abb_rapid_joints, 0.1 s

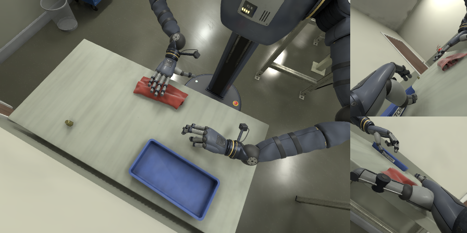R joints -4 56 -45 130 -38 -45 81, 430 -179 854, 55 13 -83, 81 18 56, 96, tips 122 1 32, 27 144 97, 4 153 102, -18 145 97, -40 123 85. L joints 69 39 -102 78 -152 -42 -146, 576 28 932, 30 -77 -56, -5 57 -82, 44, tips 15 -17 124, 24 -76 125, 6 -76 125, -10 -40 66, -21 -39 59. Torso joints 707. Camera 756 48 1536, -33 -16 -93, -54 84 5
T_ROB_R: MoveAbsJ [-3.9,56.3,-45.3,130.5,-37.9,-44.9,81.4], vmax, fine, tool0;
T_ROB_R: g_MoveTo 96.0;
T_ROB_R: Set_thumb [122.1,1.4,32.0];
T_ROB_R: Set_index [26.6,143.6,97.1];
T_ROB_R: Set_middle [4.3,153.3,101.6];
T_ROB_R: Set_ring [-17.9,144.7,97.0];
T_ROB_R: Set_little [-39.6,122.8,85.3];
T_ROB_L: MoveAbsJ [68.5,39.1,-101.7,78.2,-151.8,-42.1,-145.7], vmax, fine, tool0;
T_ROB_L: g_MoveTo 44.3;
T_ROB_L: Set_thumb [15.3,-17.0,124.2];
T_ROB_L: Set_index [24.0,-76.5,125.4];
T_ROB_L: Set_middle [6.2,-76.1,125.3];
T_ROB_L: Set_ring [-9.5,-40.2,65.7];
T_ROB_L: Set_little [-21.5,-39.5,59.5];
Set_torso [707.1];

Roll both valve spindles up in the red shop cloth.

T_ROB_R: MoveAbsJ [-7.5,53.6,-44.2,126.9,-46.8,-41.9,86.2], vmax, fine, tool0;
T_ROB_R: Set_thumb [122.1,1.2,31.8];
T_ROB_R: Set_middle [4.2,154.0,100.9];
T_ROB_R: Set_ring [-17.9,145.3,96.9];
T_ROB_R: Set_little [-39.6,123.0,85.1];
T_ROB_L: MoveAbsJ [68.5,39.0,-101.7,78.2,-151.8,-42.1,-145.6], vmax, fine, tool0;
T_ROB_L: g_MoveTo 44.1;
T_ROB_L: Set_thumb [15.5,-17.1,124.2];
T_ROB_L: Set_middle [6.2,-76.3,125.3];
T_ROB_L: Set_little [-21.3,-39.5,59.6];
